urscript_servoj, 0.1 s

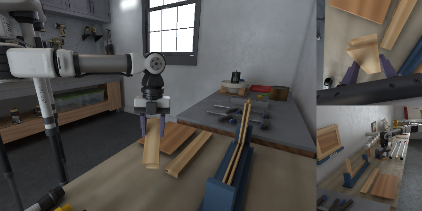R joints -19 92 -92 62 -90 90 -65, 667 498 944, 4 -2 -100, 55 83 0, 49. Torso joints 684. Base. Camera 1089 276 1188, -83 48 -30, 50 87 0
servoj([-0.3394, 1.5992, -1.6092, 1.0807, -1.5739, 1.5668, -1.1375])
rq_move(141)
set_torso([0.684])
set_base([0.000, 0.000, 0.0000])

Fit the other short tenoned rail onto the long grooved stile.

servoj([-0.3451, 1.5839, -1.5546, 0.9707, -1.5167, 1.5495, -0.9974])
rq_move(164)
